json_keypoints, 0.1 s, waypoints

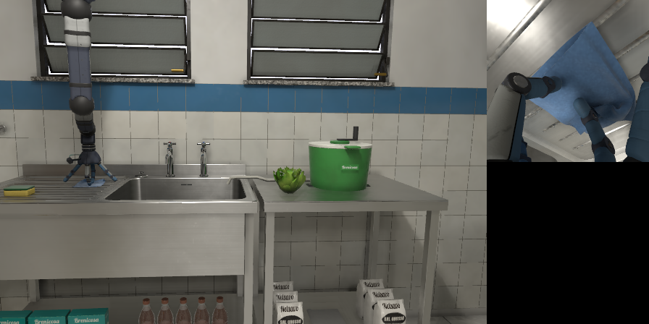R 274 80 912, 6 1 -100, 99 10 6, 27, tips 0 -21 145, 112 0 132, 0 22 145, -110 0 133. Base. Camera -1389 -532 1229, 99 -6 -13, -6 -100 1
{"arm": {"points": [266.9, 79.4, 1031.9, 250.4, 77.8, 910.8, 296.8, 82.5, 913.4], "thumb": [0.0, -21.1, 145.0], "index": [111.6, 0.0, 131.9], "middle": [-0.2, 21.7, 144.9], "ring": [-109.8, 0.1, 133.4]}, "base": [0.0, 0.0, 0.000]}

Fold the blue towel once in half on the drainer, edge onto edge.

{"arm": {"points": [267.8, 79.7, 1029.9, 255.0, 78.5, 909.0, 294.2, 82.5, 911.2], "thumb": [0.0, -17.1, 144.0], "index": [110.6, 0.0, 132.9], "middle": [-0.2, 14.7, 142.9], "ring": [-110.8, 0.1, 132.4]}, "base": [0.0, 0.6, 0.000]}
